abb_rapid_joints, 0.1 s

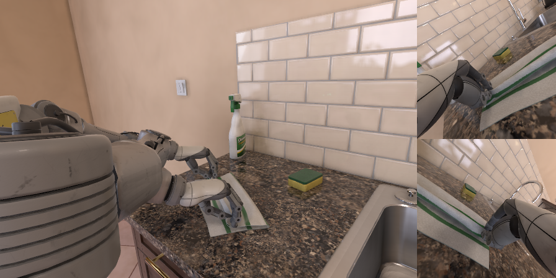R joints 88 33 -85 113 -155 79 -82, 613 57 933, 41 9 -91, 88 21 42, 0, tips 19 52 130, 18 65 136, 5 57 134, -11 56 131. L joints 23 60 -44 139 -3 -86 79, 568 292 933, 41 9 -91, -89 -18 -42, 0, tips 19 -53 130, 28 -62 136, 6 -59 135, -11 -53 131. Torso joints 679. Camera 596 -445 1284, -3 96 -28, 100 1 -7
T_ROB_R: MoveAbsJ [88.5,33.4,-85.2,113.0,-155.2,79.0,-82.0], vmax, fine, tool0;
T_ROB_R: g_MoveTo 0.0;
T_ROB_R: Set_thumb [19.2,52.0,130.0];
T_ROB_R: Set_index [17.7,65.5,136.0];
T_ROB_R: Set_middle [5.0,57.1,133.5];
T_ROB_R: Set_ring [-11.0,55.5,131.3];
T_ROB_L: MoveAbsJ [22.8,60.0,-44.1,138.7,-2.9,-86.2,78.9], vmax, fine, tool0;
T_ROB_L: g_MoveTo 0.0;
T_ROB_L: Set_thumb [19.3,-53.1,130.4];
T_ROB_L: Set_index [28.1,-61.6,136.4];
T_ROB_L: Set_middle [5.9,-58.9,135.0];
T_ROB_L: Set_ring [-10.9,-53.2,131.3];
Set_torso [679.4];

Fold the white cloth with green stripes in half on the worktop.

T_ROB_R: MoveAbsJ [88.5,33.4,-85.2,112.7,-155.1,78.8,-82.1], vmax, fine, tool0;
T_ROB_R: Set_thumb [21.0,76.2,116.0];
T_ROB_R: Set_index [21.0,40.7,126.0];
T_ROB_R: Set_middle [5.5,49.6,129.6];
T_ROB_L: MoveAbsJ [23.0,60.1,-43.8,138.0,-2.6,-85.7,78.8], vmax, fine, tool0;
T_ROB_L: Set_thumb [22.3,-79.0,115.5];
T_ROB_L: Set_index [20.9,-37.7,125.4];
T_ROB_L: Set_middle [6.0,-47.6,129.5];
T_ROB_L: Set_ring [-10.9,-53.1,131.3];
